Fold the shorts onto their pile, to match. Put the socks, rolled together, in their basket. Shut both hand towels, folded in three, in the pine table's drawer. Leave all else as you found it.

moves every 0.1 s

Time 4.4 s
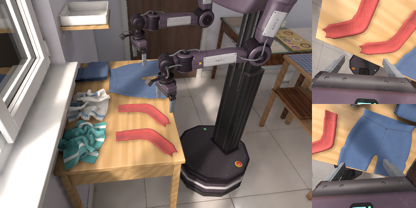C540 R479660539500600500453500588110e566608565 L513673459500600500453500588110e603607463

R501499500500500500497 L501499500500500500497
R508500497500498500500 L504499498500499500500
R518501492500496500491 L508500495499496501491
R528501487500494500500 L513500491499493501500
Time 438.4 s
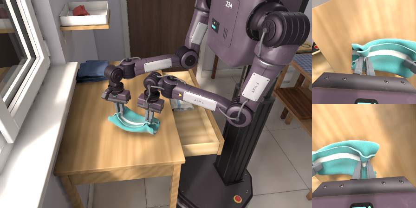C540 R460690460506599491406509533012e540633499 L494689447489599496406491534008e580637407

R506495502499502499500 L506495500500502501500
R512491505499505499500 L511491500500505501500
R517489507499507500500 L515489500500506501500
R521489509499507500500e524506503 L517488501500507501500
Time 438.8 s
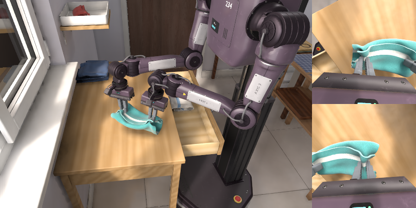C540 R466686462506599489409510540012e545634499 L499685447488599497409490540008e584638405

R522493510499508499500e525506506 L518492501499508501500
R523497510499508499500 L518498502499508501500
R523499511499508500500 L518500501500508501500
R524500511500509500500 L518500502500509501500
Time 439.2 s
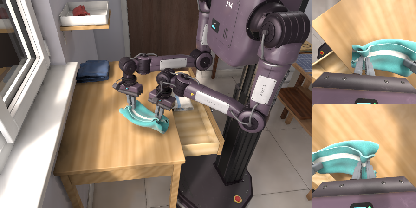C540 R476685467505599486414511550012e557637502 L507684448486599498415489551008e589638400

R524500511500509499500 L518500503500509500500
R524500510499508499500 L518500503500508500500
R524500510499508500500 L518499503500508500500
R524500511500509500500 L518499502500508501500
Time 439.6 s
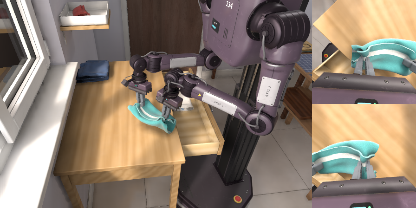C540 R486685472503599485421512561012e569637505 L514684449485599499422489562007e595637397

R525499512500509500500 L518499503500508501500
R526499511500508499500 L518500503500509500500
R525499511499508499500 L518500503500509500500
R524500511499509500500 L517500503499508500500
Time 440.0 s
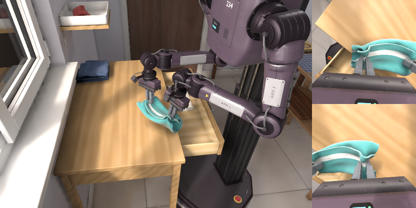C540 R497685477502599484430513570012e582635508 L522684450484599501431488571007e600636393

R525500510501509500500 L516500503499508500500
R525500511502509499500 L516500503500509499500
R524501512501509499500 L517500504500510499500
R524501512501509500500 L516501504499509499500
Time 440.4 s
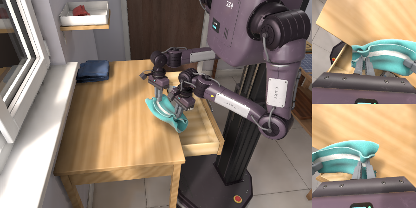C540 R507685482500599485440512579012e593632514 L529684452485599503441489580007e604635390

R525501511501509500500 L516502504499509498500
R526502510501509499500 L516502504500509498500
R526502511501509499500 L515502504500509499500
R526502512502509500500 L515502505499510499500
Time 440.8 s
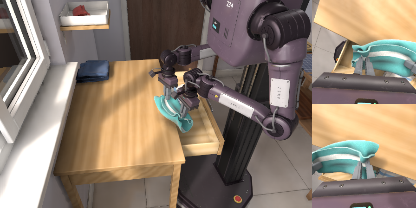C540 R518686487499599487451510587012e603625521 L535685454488599504452491587007e607635389

R525503511502509500500 L514503505499510499500
R524505509501509500500 L514504505499509499500
R524505508501510500500 L514504505500509498500
R524504508501509499500 L513504504500509498500
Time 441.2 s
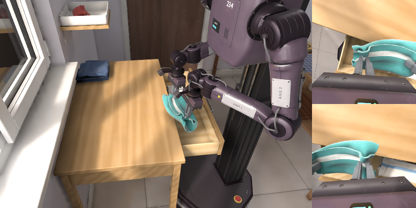C540 R529688491497599490464508593011e611618531 L541687456491599505465492593007e608634388

R524504509501508499500 L513505505500509499500
R524506509500509500500 L513506505500509500500
R524509509499508500500e525476485 L513509505501508500500
R525512508498508499500e527475468 L514513505502507500500
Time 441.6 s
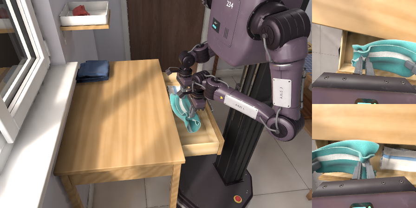C540 R539691495497599489475510596011e620608531 L547691459492599507476491597007e609633386

R523515507498508499500 L514516504502507500500
R519518507498507500500e514483472 L511518504502507501500
R513520504499506500500e505493488 L506519503502506501500
R507520502499504500500e498502503 L503521501501505500500
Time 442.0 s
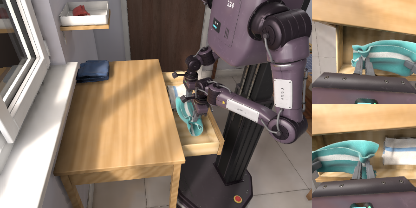C540 R547700497496599488485512598011e626601520 L551699460492599510486489598007e609632383

R503523502500503500500e494509512 L502523501500503500500
R501526501e492512509 L501525502499502501500
R500526500501501501500 L500527500e485502498
R501525499501501501500 L499526499499501500500e487502500
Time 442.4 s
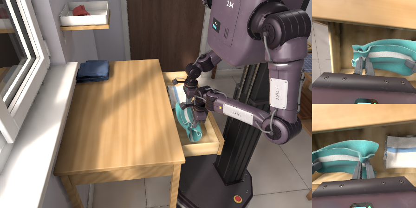C540 R547711498495599488487511599011e623606524 L551711460491599509488490599007e604633383

R501526499501501500500 L500526499
R501524500502501500500 L500524499499500500500
R500514500 L500514500499500500500
R500504500
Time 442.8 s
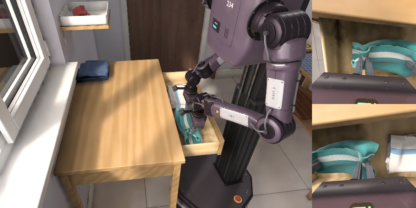C540 R547719498495599490487509599011e619611524 L551719460492599508488491599007e601634384

hold
hold
R501503500 L501503500499501500500
R500507500 L500508500
R500511500501500500500 L500511500499500499500
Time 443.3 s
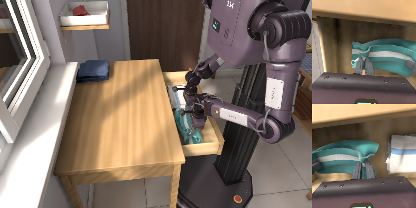C540 R547721498495599490487509599011e619612524 L551721460492599507489492599007e600634385

R500513500 L500513500499500499500
R500513500502500499500 L500514501
R500513501 L500513500498500499500
R500510501 L501510500
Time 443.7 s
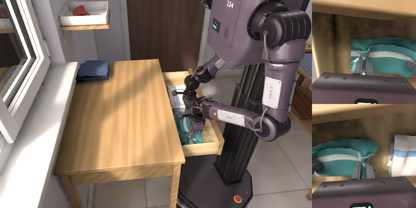C540 R547727498496600493487507599011e615615524 L551727460494600505488494599007e598635388

R501506500501501500500 L500506500
R501503500 L501503499499501500500
R501501500
hold
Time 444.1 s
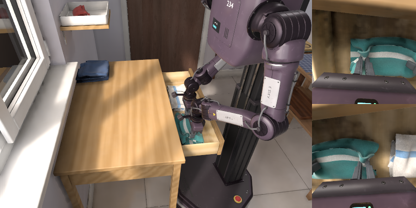C540 R547729498496600494487506599011e615616524 L551729460494600504488495599007e598636389

L500500500
hold
hold
R500500500 L500500500
hold
hold
R500500500
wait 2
R500501500 L500501500
R500503500500500500500 L500502500
